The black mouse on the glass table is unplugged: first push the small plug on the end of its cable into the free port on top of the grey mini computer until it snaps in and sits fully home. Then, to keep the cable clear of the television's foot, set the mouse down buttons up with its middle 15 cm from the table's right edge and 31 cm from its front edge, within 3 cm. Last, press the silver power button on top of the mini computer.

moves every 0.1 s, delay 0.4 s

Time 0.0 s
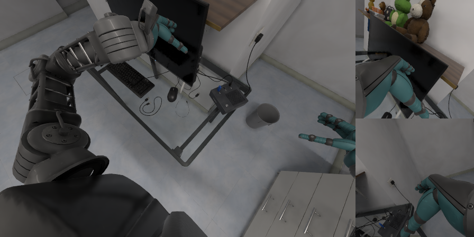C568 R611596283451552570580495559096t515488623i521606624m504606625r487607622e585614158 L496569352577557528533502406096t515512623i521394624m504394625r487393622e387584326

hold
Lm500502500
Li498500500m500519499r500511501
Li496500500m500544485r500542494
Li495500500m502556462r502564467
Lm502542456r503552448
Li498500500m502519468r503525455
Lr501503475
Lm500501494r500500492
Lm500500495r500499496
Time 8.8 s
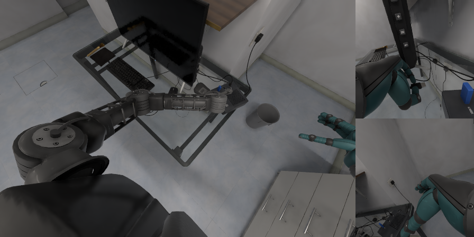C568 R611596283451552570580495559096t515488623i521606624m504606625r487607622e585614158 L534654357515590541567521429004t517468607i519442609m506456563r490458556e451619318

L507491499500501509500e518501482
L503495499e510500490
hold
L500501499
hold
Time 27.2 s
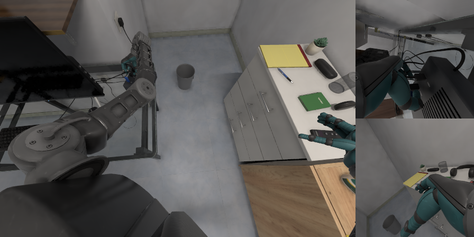C568 R611597283451552570580495559096t515488623i521606624m504606625r487607622e585614158 L418657389492579439598495480019t517477606i517429608m506456574r490460567e456609323

L501478508500501500500
L503471510500503500500t500501500
L505466507500507500500e512492500
L505465503500512500500t500502500i500499500e519499492
L507473497500519500500e525511481
L508484492500525500500t500502500i500498500
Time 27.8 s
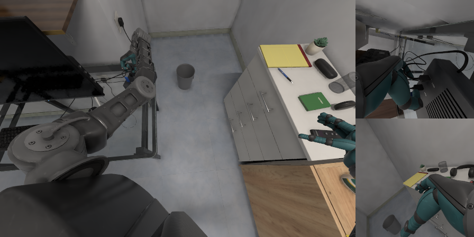C568 R611597283451552570580495559096t515488623i521606624m504606625r487607622e585614158 L418652391491579439598495480018t517476606i517430608m506456574r490460567e456607325

L509492488500527500500i500498500
L508495487501527500500t499502500i499497500e515529465
L507495488501527499500e503532465
L506496488500527499500t499503500i499498500e493534467
L506497487500527500500i500499500e486534469
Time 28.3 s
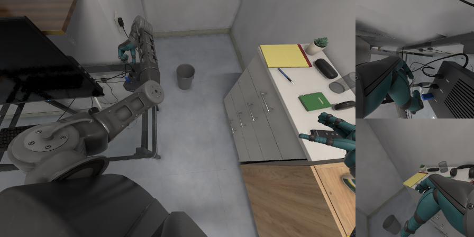C568 R611596283451552570580495559096t515488623i521606624m504606625r487607622e585614158 L420637392478579443590495458020t517478606i517429608m506456574r490460566e467609318

L507499487500527500500t500503500i500498500e481533470
L507500486500527499500e475531471
L506500484501527499500t500503501i500497500e469529471
L504500483501526499500e463527472
L503501483500526499500t499503502i499496502e458523475
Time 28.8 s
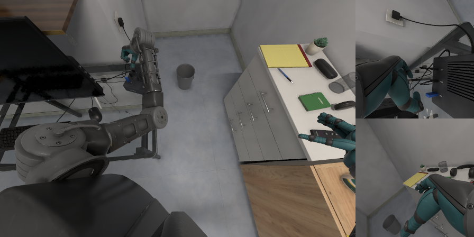C568 R611597283451552570580495559096t515488623i521606624m504606625r487607622e585614158 L424634386452580465553495416025t516481606i516426608m506456574r490460566e468627299

L502502483500527499500e454520476
L501502482500527499500t499504504i499496504e449516475
L500503480500526499500t499502503e445512475
L500504478500526498500t500503505i500497506e442507473
L500505478500527498500i500498504e439502471
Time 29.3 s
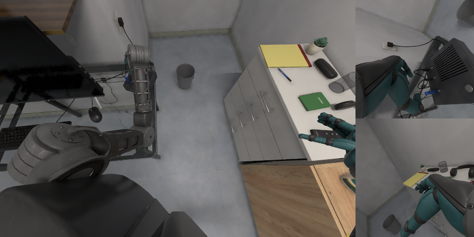C568 R611597283451552570580495560096t515488623i521606624m504606625r487607622e585614158 L427634378442581493505496400031t516485607i516422608m506456574r490460566e450642284

L498505477500527499500t500503505i500496506e437495470
L496506477500526499500t500504505i500497504e435488468
L496507477500526498500i500497505e437481465
L497510477500527498500t500505507i500498505e449479463
L497512477500527498500t500503505i500497505e456476463
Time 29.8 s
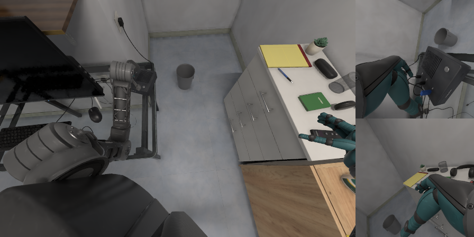C568 R611597283451552570580495559096t515488623i521606624m504606625r487607622e585614158 L428636368447582524455497411038t515489613i515416615m506456574r490460566e420648269

L497515478500526498500t497505505i500496504e461474465
L497516479500526499500t499503502i500496502e468473468
L497517482501524499500t500506501i500495501e476476474
L497517486501520499500t502504500
L498517489500517499500t501506500i500495500
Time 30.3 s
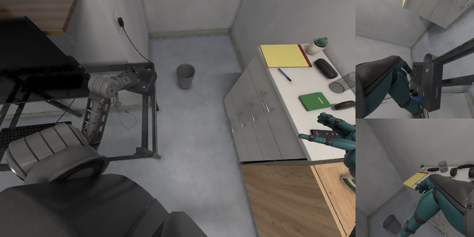C568 R611597283451552570580495559096t515488623i521606624m504606625r487607622e585614158 L429640356467582547417498445047t515496622i515411623m506456574r490460566e390638250

L498515492500514499500
L499510495500508499500
hold
hold
hold
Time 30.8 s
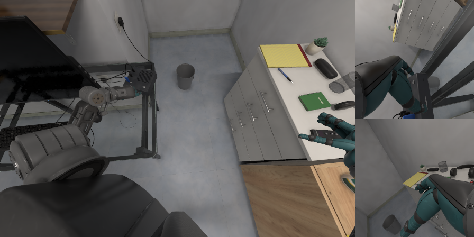C568 R611597283451552570580495559096t515488623i521606624m504606625r487607622e585614158 L429649347490582557401499483057t515502624i515403625m506456574r490460566e377626237

B500500501
B500500508
B500500522
B500500538
B500500552
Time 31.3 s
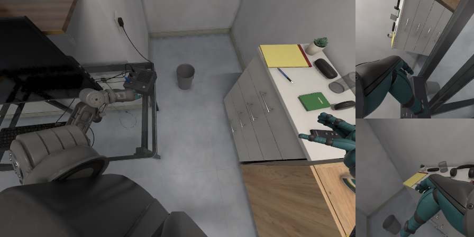C568 R611597283451552570580495559096t515488623i521606624m504606625r487607622e585614158 L429652345495582557400500490061t515505624i515401625m506456574r490460566e376624236

B500500562
B500500568
B500500570
B500500569
B500500564
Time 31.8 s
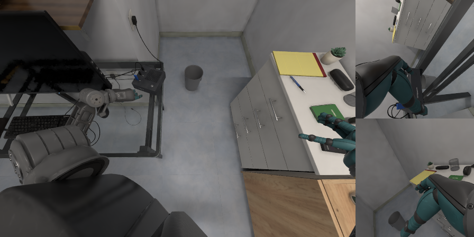C568 R611597283451552570580495559096t515488623i521606624m504606625r487607622e585614158 L429652346494582557400500490061t515505624i515401625m506456574r490460566e376624236

L500500500 B500500555
B500500542
B500500527
B500500512
hold
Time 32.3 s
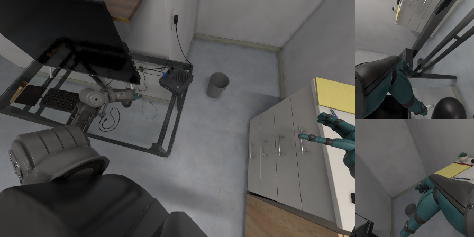C568 R611597283451552570580495560096t515488623i521606624m504606625r487607622e586614161 L429651346495582557400500490061t515505624i515401625m506456574r490460566e375624234

hold
hold
hold
hold
Lt500501500i500499500
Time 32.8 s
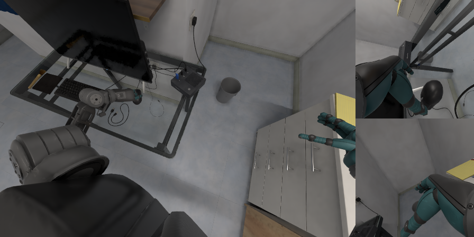C568 R611597283451552570580495559096t515488623i521606624m504606625r487607622e585614158 L429651346495582557400500490061t515505624i515401625m506456574r490460566e376624236

Lt500503500i500497500
Lt500505499i500495499
Lt500506499i500495499
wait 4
L500504504500499500500t500496501i500504501
L499509508500498500500i500505501
L499513511500497500500t500494501
L500515513500497500500t500495501r500500499
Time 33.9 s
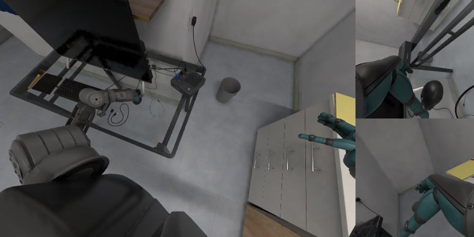C568 R611597283451552570580495559096t515488623i521606624m504606625r487607622e585614158 L429651346494582557400500490071t515512623i515396624m506456574r490460566e376624236

L500518514500496500500t500489502i500505501m500500498r500500498
L499519514500496500500t500497501i500495499m500500501r500500499
L499518512t500492501i500501500m500500499r500500499
L499516509500498500500t500488501i500507501m500500497r500500497
L500514507t501485501i501513502
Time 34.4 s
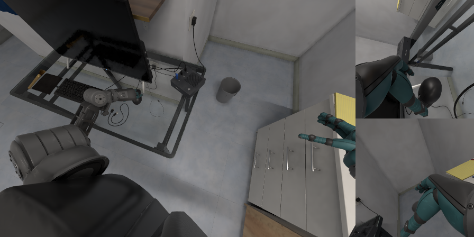C568 R611597283451552570580495559096t515488623i521606624m504606625r487607622e585614158 L428657350492582557401500486060t515506624i515406627m506456574r490460566e377627239

L500513505t500505499i500495499m500500502r500500502
L500510503t500514498i500488497
L500506502
L499503501
hold
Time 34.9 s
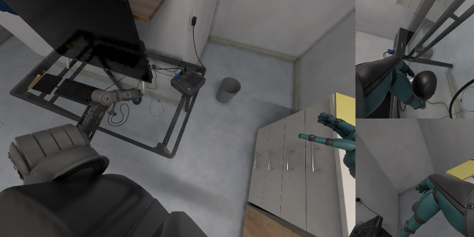C568 R611597283451552570580495559096t515488623i521606624m504606625r487607622e585614158 L428666356490582556402500481041t515491626i515413628m506456571r490460563e380630243

hold
hold
L500501500
Lt500489500i500512500
hold
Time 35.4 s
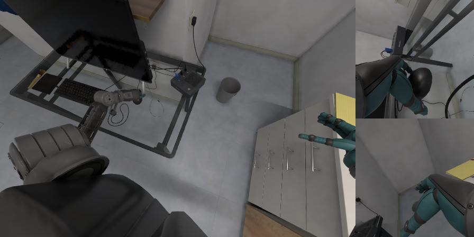C568 R611597283451552570580495559096t515488623i521606624m504606625r487607622e585614158 L428669357490582556402500481061t515505624i515401625m506456574r490460566e380630244

L500501499t500489500i500511500
Lt500490500i500511500
Lt500489500i500510500
Lt500498500i500504500
Lt501489499i501512499m500500498r500500498
L500501500t502476496i503524496m500500497r500500497
Lt502469494i503530493m500500497
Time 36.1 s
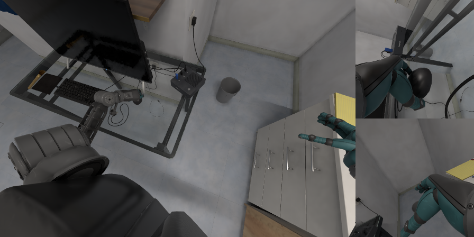C568 R611597283451552570580495559096t515488623i521606624m504606625r487607622e585614158 L428669357490582556402500482039t515490625i515417626m506456574r490460566e380630243

L500501500m500500497r500500497
Lt503466492i503535491m500500497r500500497
L500502500i504533492m500500497
Lt504468493i504532493m500500497r500500497
L500501500t505471494i505530494m500500497
Lt504473495i504527495m500500497r500499497
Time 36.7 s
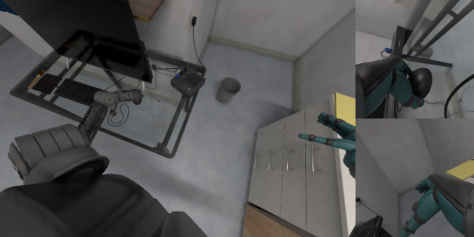C568 R611597283451552570580495559096t515488623i521606624m504606625r487607622e585614158 L428669357490582556402500482035t514488624i515419625m506456570r490460562e380630244

Lt503476496i503525496m500500497
Lt503477496i502524496m500500497r500499498
Lt503478496i502523496m500499498r500499498
Lt504479497i503522497r500499499
L500498499m500499499r500499499
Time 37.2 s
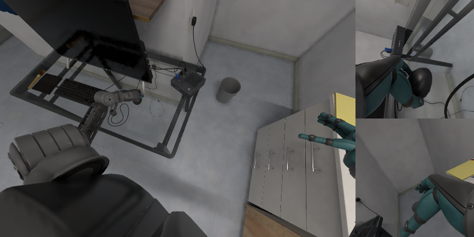C568 R611597283451552570580495559096t515488623i521606624m504606625r487607622e585614158 L428669357490582557402500482035t514488624i515419625m506456566r490459558e380630243

L501495499t504477497i503524496r500499500
L502490498t502476496i502525495
L504484496t501475496
L507483490
L513485483
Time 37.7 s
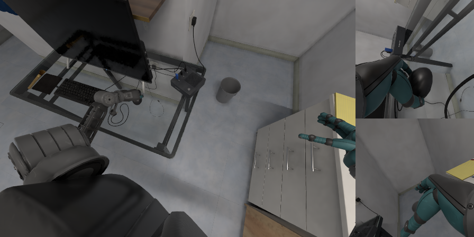C568 R611597283451552570580495559096t515488623i521606624m504606625r487607622e585614158 L428669357490582556402500482036t516488624i515419626m506455563r490458556e380630243

L518489477e500496485
L523493474t500476496i503523496e496492485
L527496477e495492491
L531497482e496496499
L534498488e505506504
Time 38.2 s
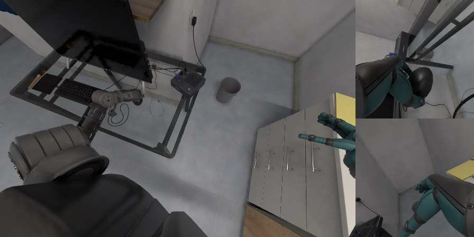C568 R611597283451552570580495559096t515488623i521606624m504606625r487607622e585614158 L432662351489582556402500481036t516488624i514420625m506455562r490457556e380629241

L535499493
L536499496e515516512
L537499498e510513519
L537500500e514514520
L537503501
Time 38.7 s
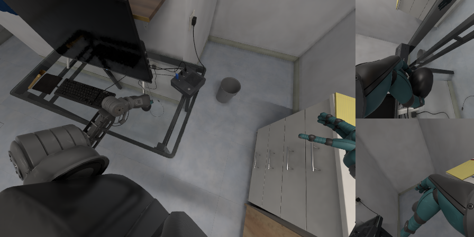C568 R611597283451552570580495559096t515488623i521606624m504606625r487607622e585614158 L448660341489582556402500481036t515488624i515420625m506455562r490457556e380628237

L537505503
L534506505
L528507506
L521511505e507505516
L514515503e498501514
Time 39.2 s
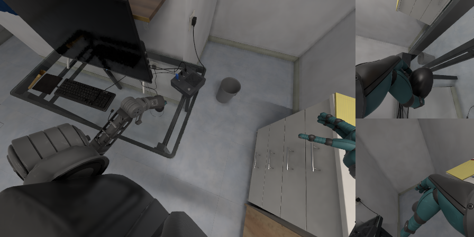C568 R611597283451552570580495559096t515488623i521606624m504606625r487607622e585614158 L468661341489582556402500481036t515488624i515420625m506455562r490457556e389637246

L507515502e498500506
L503512501
L501508500
L500505500
hold
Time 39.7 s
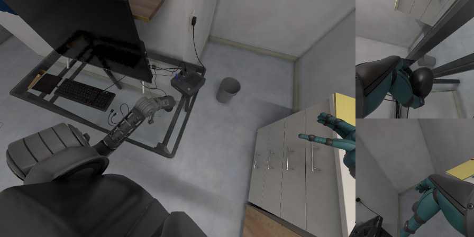C568 R611597283451552570580495559096t515488623i521606624m504606625r487607622e585614158 L480667343489582556402500481036t515488624i515420625m506455562r490457556e397642254

hold
hold
hold
L500500500t504476496
hold
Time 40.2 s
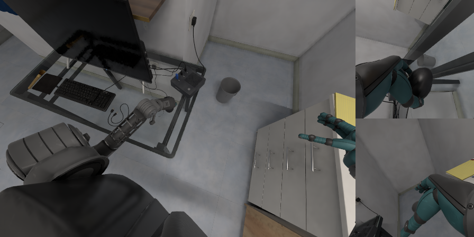C568 R611597283451552570580495559096t515488623i521606624m504606625r487607622e585614158 L481669344490582557402500481036t514488624i515420625m506455562r490457556e397642254

hold
hold
L500500500
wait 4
Lt502487499i501513499
Lt500499500i500501500
Lt500502500i500498500
Lt500504500i500496500
Lt500509500i500492500m500501502r500501502
Lt501518499i500482499m500501506r500501505
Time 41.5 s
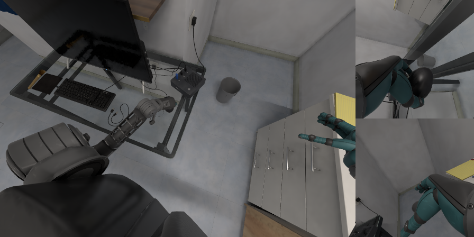C568 R611597283451552570580495559096t515488623i521606624m504606625r487607622e585614158 L481669344489582556402500482036t515488624i515419626m506455562r490457556e397642254

Lt501513500i500486500m500502507r500503506
Li500492500m500501507r500502506
Lm500500506r500501505
Lt500499500i500501500
hold
Lm500500501r500500501
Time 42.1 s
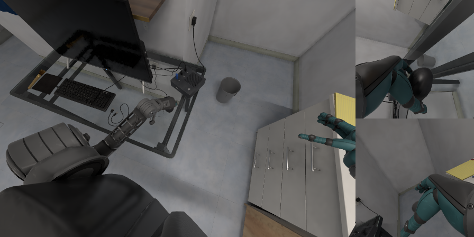C568 R611597283451552570580495559096t515488623i521606624m504606625r487607622e585614158 L481669344490582556402500481061t515505624i515402625m506456568r490459560e397642254

hold
hold
L500494500
L499487500
L500479501
L502472501
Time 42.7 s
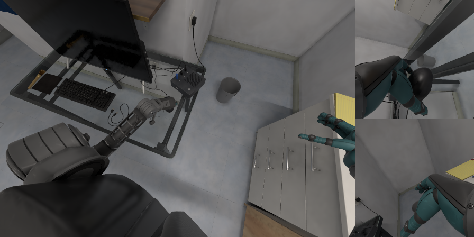C568 R611597283451552570580495559096t515488623i521606624m504606625r487607622e585614158 L481669344490582556402500481061t515505624i515401625m506457574r490460566e397642254

L507464503
L511460506
L518460510500500498500e523507528
L523464514500501496500e528507529
L528476517499503491500
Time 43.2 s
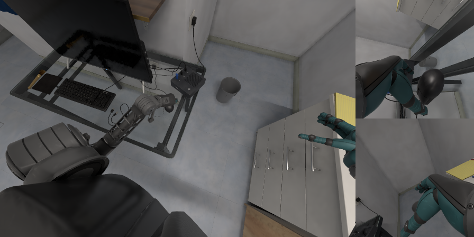C568 R611597283451552570580495559096t515488623i521606624m504606625r487607622e585614158 L481659344490582556402500482061t515505624i515401625m506457574r490460566e397642257

L530488519498504487500
L528497518498504485500
L527501516499504485500
L523503514499504487500
L519503512499504489500
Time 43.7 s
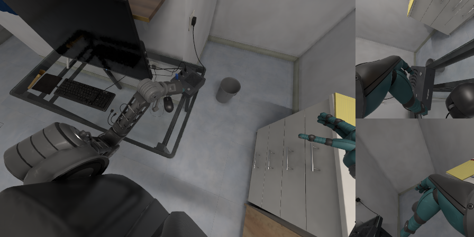C568 R611597283451552570580495559096t515488623i521606624m504606625r487607622e585614158 L493642351499583556402510484061t515505624i515401625m506457574r490460566e409645271

L514503510499503491500e506501501
L511503507500502493500
L507502503500501496500
hold
hold
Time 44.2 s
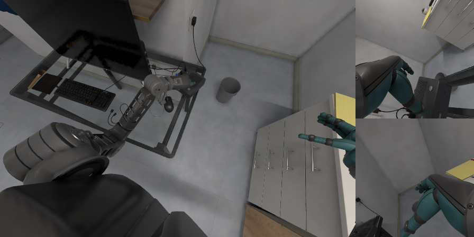C568 R611597283451552570580495559096t515488623i521606624m504606625r487607622e585614158 L507642359523582553406532491061t515505624i515401625m506457574r490460566e415646276

hold
Lt505497501i500497499m500500501
Lt531481501i502485495m499501515r500501507
Lt554452489i506473488m497472546r498492533
Lt553427469i509466480m497419545r495451553
Lt520416454i509471478m499398516r492407533
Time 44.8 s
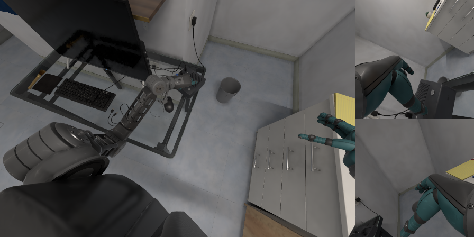C568 R611597283451552570580495559096t515488623i521606624m504606625r487607622e585614158 L509643360527581552407537492061t515505624i515401625m506457574r490460566e416646276

Lt488433459m501421487r493409503
Lt478461475r499445482
Lt486487493i500502502m500493494
Lt496505505i494523519m499520511r501505503
Lt495521512i491555529m499567515r502542516
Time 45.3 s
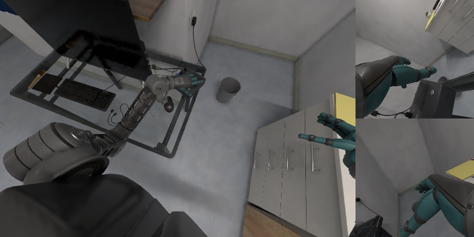C568 R611597283451552570580495559096t515488623i521606624m504606625r487607622e585614158 L509643360527581552407537492044t578435599i524366607m503386626r484416621e416646276

Lt485535512i492580522m501596483r505586498
Lt472544503i497568508m503578458r507586462
Lt470540495i500539498m502538456r506553451
Lt479526493i500512498m501508478r503515466
Lt490510495i500504499m500502493
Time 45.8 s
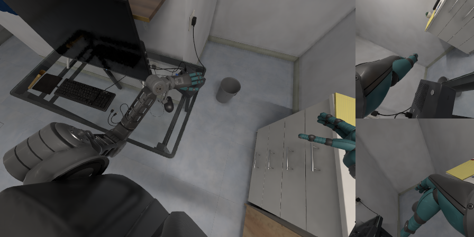C568 R611597283451552570580495559096t515488623i521606624m504606625r487607622e585614158 L509643360527581552407537492010t556404582i520381618m503378622r483374612e416646276

Lt496502497i500504499m500500495r500500494
L502502501t498502499
L504506504
L506510506
L507513506r500500499
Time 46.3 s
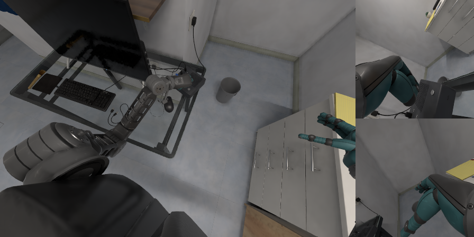C568 R611597283451552570580495559096t515488623i521606624m504606625r487607622e585614158 L509643360527581552407537492000t523454582i517448626m506456578r490460571e416646276

L507515506
L505514505
L503512503500500499500
L502510502
L501508501
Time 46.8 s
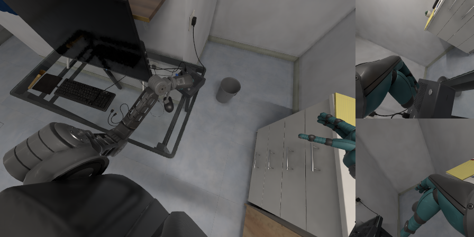C568 R611597283451552570580495559096t515488623i521606624m504606625r487607622e585614158 L512647362527581552407537492000t521456581i517452625m506456575r490460567e417646277

hold
hold
hold
L500501500
L500502500
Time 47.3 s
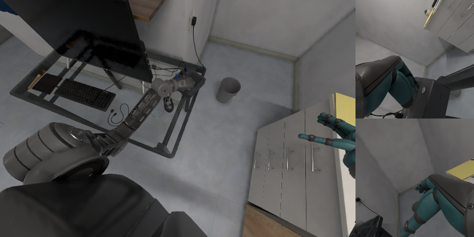C568 R611597283451552570580495559096t515488623i521606624m504606625r487607622e585614158 L513653364528581552408537492000t521456581i517452625m506456575r490460566e418646277

L500504500
L501505500
L501505500
L500505500
L500505500
L500504500
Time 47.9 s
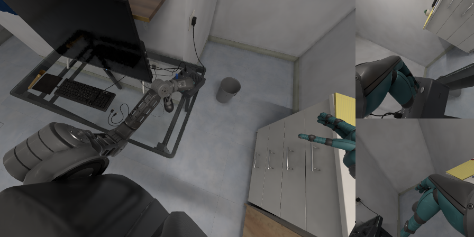C568 R611597283451552570580495559096t515488623i521606624m504606625r487607622e585614158 L513654364528581552408537492000t521456581i517452625m506456575r490460566e418646276

L500504500
L500505500e502501498
L500500500
hold
hold
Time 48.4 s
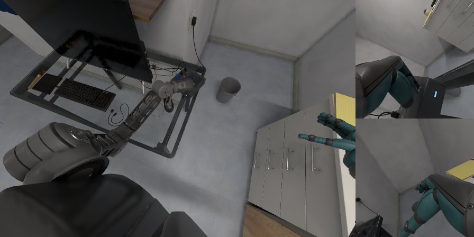C568 R611597283451552570580495559096t515488623i521606624m504606625r487607622e585614158 L514656364528581552408537492000t521456581i517452625m506456575r490460566e417646276

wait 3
L500499500
L499491500
L499483500
L500486500
hold
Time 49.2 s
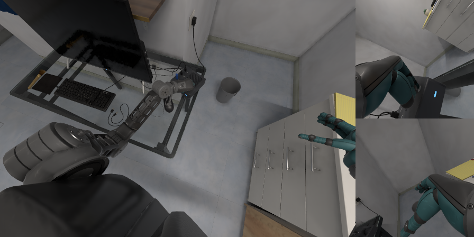C568 R611597283451552570580495559096t515488623i521606624m504606625r487607622e585614158 L514656364528581552408537492000t521456581i517452625m506456574r490460566e418646276

hold
hold
L500489494
L499477486
L498471478
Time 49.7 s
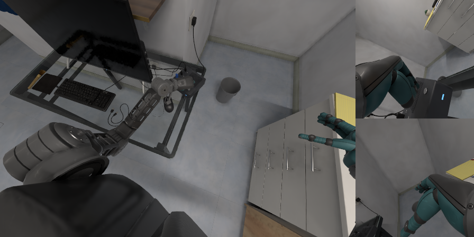C568 R611597283451552570580495559096t515488623i521606624m504606625r487607622e585614158 L513651364528581552408537492000t521456581i517452625m506456574r490460566e418646277

L497471472
L496473468
L496476466e491500491
L497480468e486498496
L497485473e489498495
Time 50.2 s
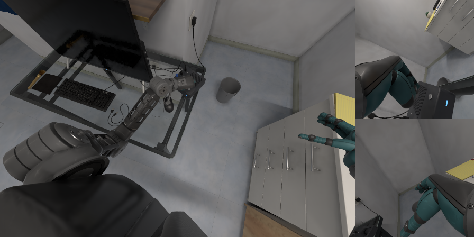C568 R611597283451552570580495559096t515488623i521606624m504606625r487607622e585614158 L513643358528581552408537492000t521456581i517452625m506456574r490460566e418646275

L498489478
L499492482
L500496490
hold
hold
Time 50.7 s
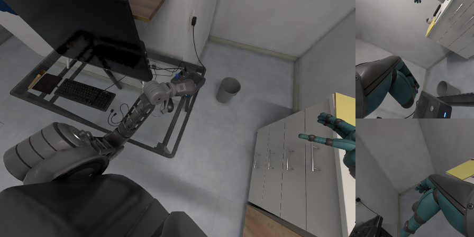C568 R611597283451552570580495559096t515488623i521606624m504606625r487607622e585614158 L511631341528581552408537492000t521456581i517452625m506456574r490460566e414646270

hold
hold
Lt500500507i499492502m500500504r500500501
Lt498508529i499473505m499498520r500502513
Lt495532542i500454502m498478542r498490539
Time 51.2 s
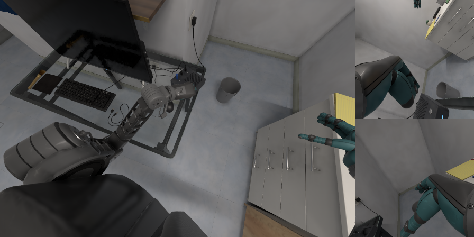C568 R611597283451552570580495559096t515488623i521606624m504606625r487607622e585614158 L511629337528581552408537492000t521456581i517452625m506456574r490460566e413647268

Lt495551535i502456499m498445545r496454554
Lt496545516i504469496m499447530r496436541
Lt498529501i503485497m500465509r499443516
Lt499512498i503492498m500483500r501477500
Lm500490499r501490498
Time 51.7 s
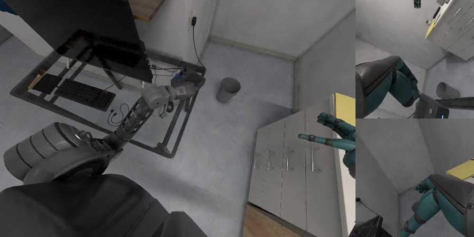C568 R611597283451552570580495559096t515488623i521606624m504606625r487607622e585614158 L511629337528581552408537492008t519463608i516427629m505454596r490462582e413647268

hold
hold
hold
hold
hold
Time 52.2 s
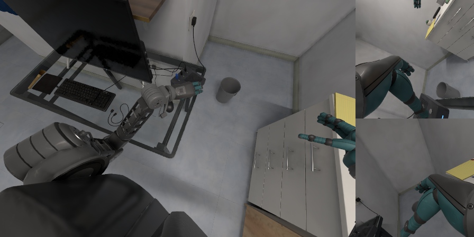C568 R611597283451552570580495559096t515488623i521606624m504606625r487607622e585614158 L511629337528581552408537492096t515511623i521395624m504396626r487397622e413647268

hold
hold
hold
hold
hold
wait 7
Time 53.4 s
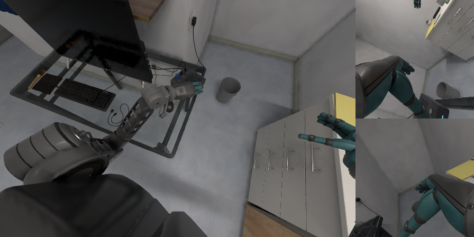C568 R611597283451552570580495559096t515488623i521606624m504606625r487607622e585614158 L511629337528581552408537492096t515512623i521395624m504394625r487393622e413647268

done
